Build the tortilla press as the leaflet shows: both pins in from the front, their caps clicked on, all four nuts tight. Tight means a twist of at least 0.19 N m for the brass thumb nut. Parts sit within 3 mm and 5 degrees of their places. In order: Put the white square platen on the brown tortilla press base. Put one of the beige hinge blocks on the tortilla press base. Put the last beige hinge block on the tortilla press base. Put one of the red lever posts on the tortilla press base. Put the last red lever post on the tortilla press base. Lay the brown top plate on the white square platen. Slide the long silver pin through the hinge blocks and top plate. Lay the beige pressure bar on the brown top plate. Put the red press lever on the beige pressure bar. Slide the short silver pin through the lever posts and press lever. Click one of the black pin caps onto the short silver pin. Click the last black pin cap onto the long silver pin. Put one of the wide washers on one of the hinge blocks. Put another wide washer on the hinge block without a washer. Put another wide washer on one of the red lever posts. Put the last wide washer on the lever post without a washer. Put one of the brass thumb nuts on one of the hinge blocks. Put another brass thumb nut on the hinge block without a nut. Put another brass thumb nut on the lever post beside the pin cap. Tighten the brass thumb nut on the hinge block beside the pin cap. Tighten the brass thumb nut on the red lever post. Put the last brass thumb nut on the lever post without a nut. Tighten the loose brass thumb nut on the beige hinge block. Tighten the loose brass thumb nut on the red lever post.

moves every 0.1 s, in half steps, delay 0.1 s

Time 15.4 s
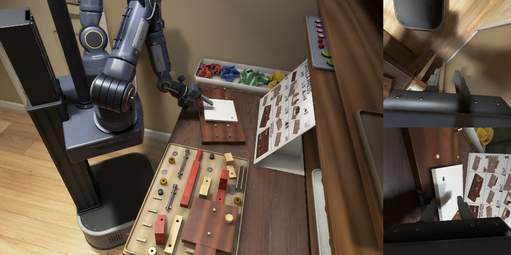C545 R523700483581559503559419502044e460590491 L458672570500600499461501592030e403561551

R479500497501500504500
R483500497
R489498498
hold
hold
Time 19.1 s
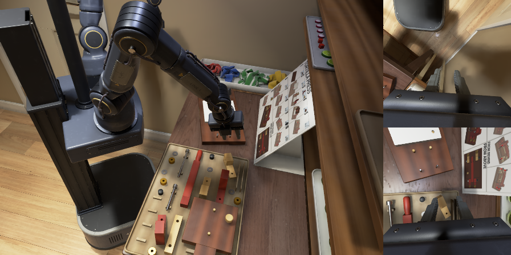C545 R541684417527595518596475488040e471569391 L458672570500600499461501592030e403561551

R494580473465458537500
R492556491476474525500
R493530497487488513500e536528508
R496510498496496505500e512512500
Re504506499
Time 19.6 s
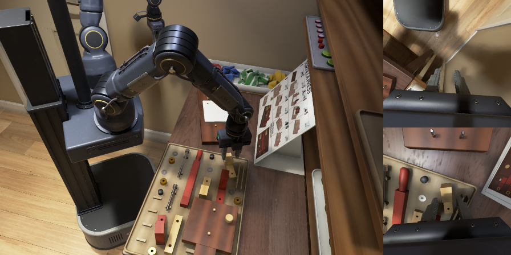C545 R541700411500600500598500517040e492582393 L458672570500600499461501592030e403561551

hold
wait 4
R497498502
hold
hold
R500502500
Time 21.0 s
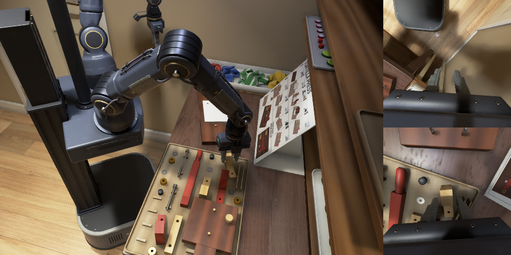C545 R541704411500600500598500518040e494584393 L458672570500600499461501592030e403561551

R498528501
R499526498
R499518498
R499508498
R497502499
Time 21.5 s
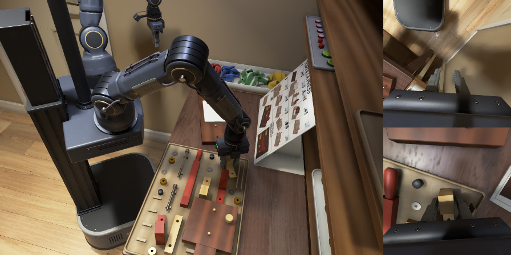C545 R541711411500600500598500518040e498588394 L458672570500600499461501592030e403561551

hold
R498500501500500500460
hold
hold
hold
hold
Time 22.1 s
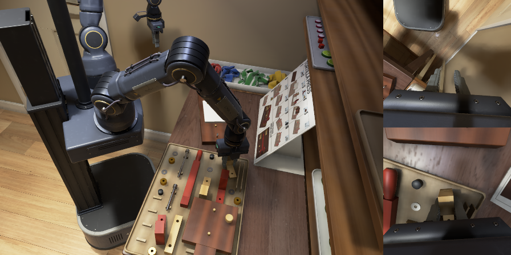C545 R541711411500600500598500518026e499589394 L458672570500600499461501592030e403561551

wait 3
R497486499
R497470499
R498440501
R499420506500494500500e458460494
R499426524500480500500
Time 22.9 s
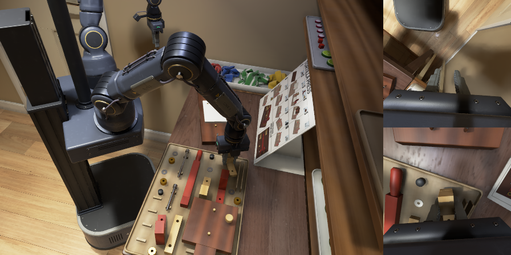C545 R541705411500600500598500518026e495585394 L458672570500600499461501592030e403561551

R501450545500462500500
R503476570500440500500
R505490588500422500500
R505498602498412501500
R505500607500408500500e540528524
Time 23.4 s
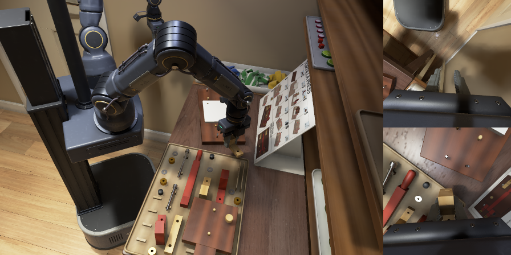C545 R541694425500600500583500556026e492581396 L458672570500600499461501592030e403561551

R504500605500410500500e540532524
R503500603500410500500
R503498603500412500500
R502498606500410500500
R504498605502410499500
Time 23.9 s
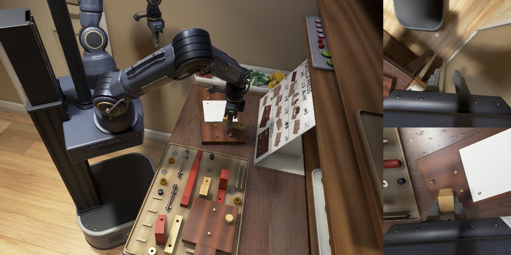C545 R543694452500600499515501599026e503588404 L458672570500600499461501592030e403561550

R506498604502410499500e541544547
R504498605500410500500e539548553
R504498605500410500500e536548562
R502498606500410500500e530546568
R501498604502408499500e527548571
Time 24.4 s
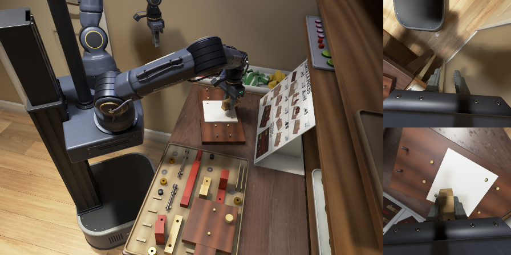C545 R545694480500600500438500578026e513599418 L458672570500600499461501592030e403561550

R504500600502410499500e521548572
R503502596502414499500e514546577
R503512584499426498500e509548573
R502522565501442497500
R501522538502466499500
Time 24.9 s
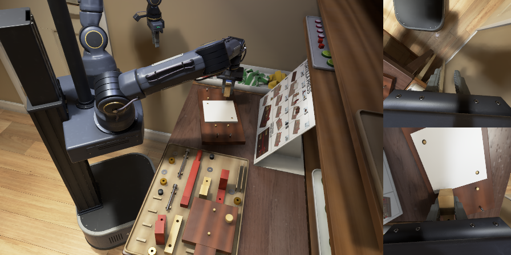C545 R546695506500600500401500512026e518611437 L458672570500600499461501592030e403561550

R501516516502484499500
hold
hold
hold
hold
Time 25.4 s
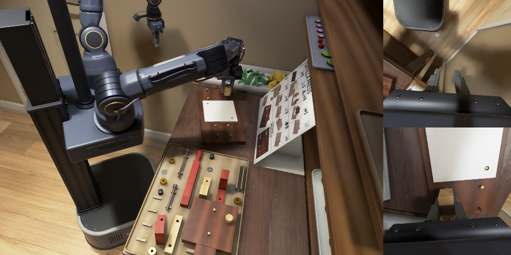C545 R546699511501600500400501495026e518616442 L458672570500600499461501592030e403561550

hold
R499500496
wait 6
R499500498
R499502498
R499504498
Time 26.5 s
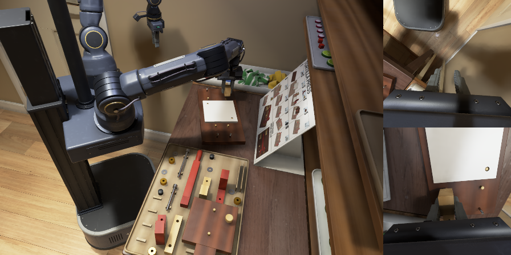C545 R546699511501600500400501496026e518616442 L458672570500600499461501592030e403561550

R497506499
R497508499
R497508499
R500510500
R499510498
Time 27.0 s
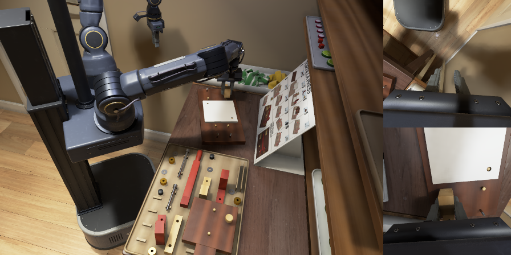C545 R546701511501600500400501496026e519617442 L458672570500600499461501592030e403561550

R499510498
hold
R502502499
R500500500
hold
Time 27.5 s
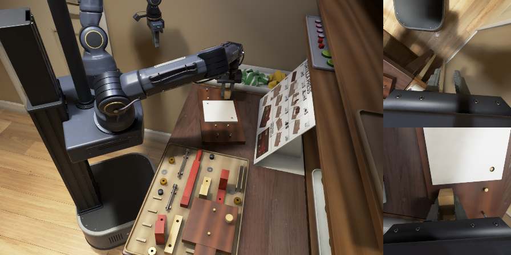C545 R547703511500600500400500496026e519618442 L458672570500600499461501592030e403561550

R494498499
R495498496
R499498496
hold
R502498499
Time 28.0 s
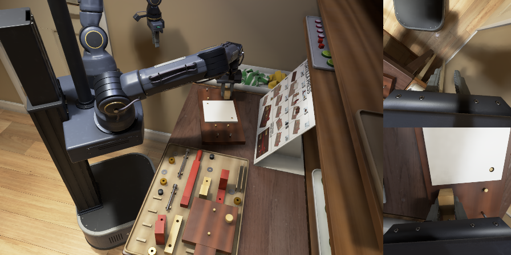C545 R546703511501600500400501496026e519618442 L458672570500600499461501592030e403561550

hold
R501500502
R499500503
R498500501500500500500
R496500498
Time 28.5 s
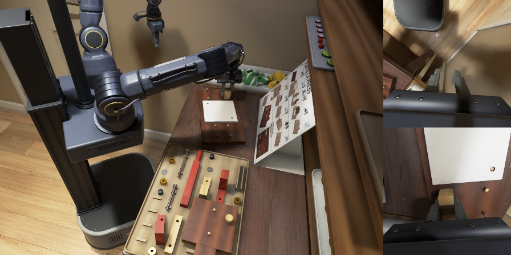C545 R547704511500600500400500495026e519618443 L458672570500600499461501592030e403561550

R498504497
R499508498
R499510498
R499510498
R499506498
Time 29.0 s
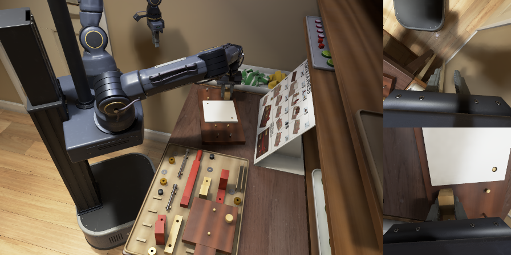C545 R547706511500600500400500495026e519619443 L458672570500600499461501592030e403561550

hold
hold
R499500498500500500515
R499500498500500500512
hold
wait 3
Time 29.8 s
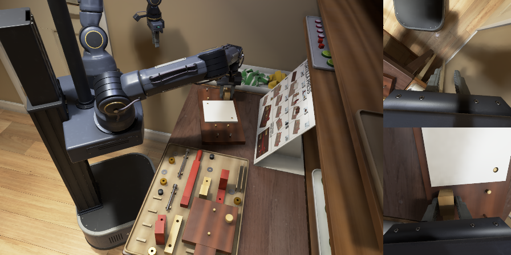C545 R547706511500600500400500495038e519620443 L458672570500600499461501592030e403561550

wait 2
R499486498
R499468498500500500506
R497440495
R494422487e492460477
R491428461500502500500e494456454
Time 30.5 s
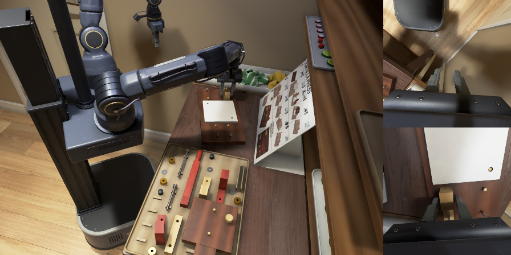C545 R546700511500600500400500496038e518616442 L458672570500600499461501592030e403561550

R486454431500504500506e496458431
R478480397500506500497
R472492377500508500500
R469498365500510500500
R467498362500510500507e463458388
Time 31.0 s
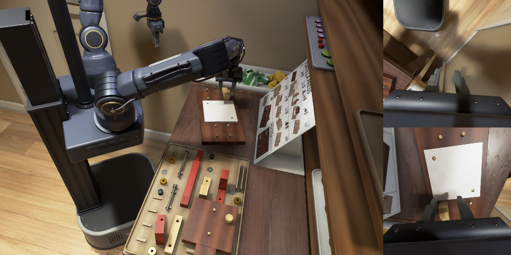C545 R542690491501600500400501500044e515603422 L458672570500600499461501592030e403561551

R466498360499508503500
R467498362499508503500
R467498362498510501500
R467500362500510500500
R468500363500508500500e422464422
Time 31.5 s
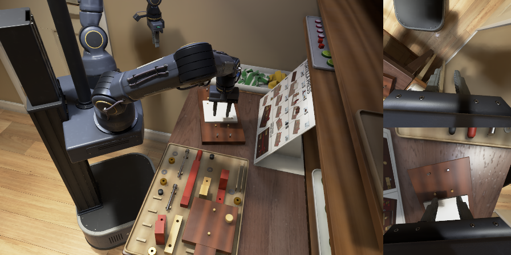C545 R534689455501600500400500508041e502591395 L458672570500600499461501592030e403561551

R470500362498508501500e419468431
R470500362498508501500e419468446
R470500362500508500500e417466457
R469498365500510500500e420468469
R467500362498510501500e424474476
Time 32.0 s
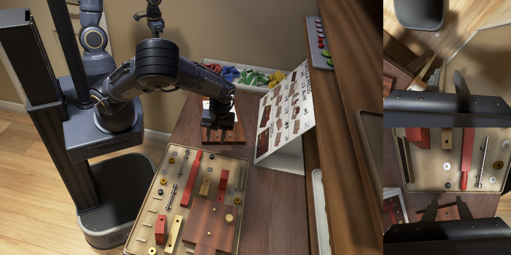C545 R526690419501600500401501515041e480582379 L458672570500600499461501592030e403561551

R467500366498508501500
R471506371500508500500
R474526388500508500500
R479546409
R485548445497502499500
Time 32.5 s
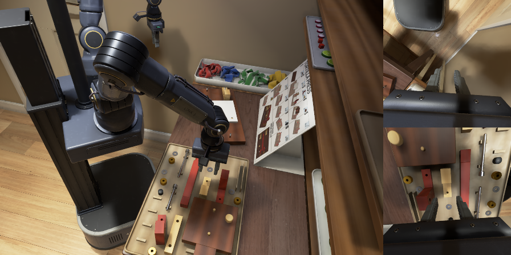C545 R518692386500600501403500523041e464578373 L458672570500600499461501592030e403561551

R492532477497502499500
R497516495
hold
hold
hold
